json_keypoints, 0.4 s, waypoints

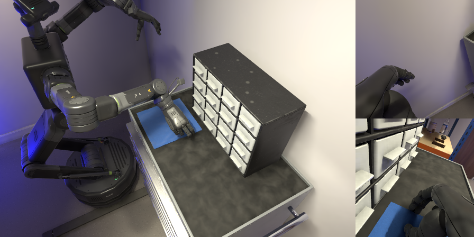R 458 -563 17, 34 -8 -94, 0 -100 9, 27, tips 16 27 124, 24 68 125, 7 69 125, -10 40 66, -22 39 60. L 499 -60 202, 0 0 -100, -100 0 0, 96, tips 15 12 123, 21 -106 124, 4 -106 125, -13 -107 122, -28 -104 102. Camera 162 -1134 796, 27 62 -74, 90 -44 -4
{"right": {"points": [417.5, -552.8, 128.9, 458.4, -539.6, 14.4, 458.4, -586.3, 18.6], "thumb": [16.0, 26.6, 123.7], "index": [23.8, 68.4, 125.4], "middle": [6.5, 68.6, 125.2], "ring": [-9.8, 40.2, 65.8], "little": [-21.6, 38.9, 59.7]}, "left": {"points": [499.4, -60.2, 321.6, 441.3, -60.2, 201.6, 557.3, -60.1, 201.6], "thumb": [15.1, 12.0, 123.1], "index": [21.1, -105.7, 124.2], "middle": [4.0, -106.2, 125.3], "ring": [-12.5, -106.9, 121.5], "little": [-28.1, -104.4, 102.2]}}

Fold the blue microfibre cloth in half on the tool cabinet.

{"right": {"points": [418.2, -549.5, 123.8, 458.4, -541.9, 9.5, 458.3, -577.4, 12.7], "thumb": [15.2, 30.8, 124.5], "index": [23.8, 60.0, 125.5], "middle": [6.5, 60.3, 125.2], "ring": [-9.9, 40.4, 65.0], "little": [-20.6, 39.0, 59.6]}, "left": {"points": [500.1, -61.1, 321.1, 442.0, -61.0, 201.1, 558.0, -60.9, 201.0]}}
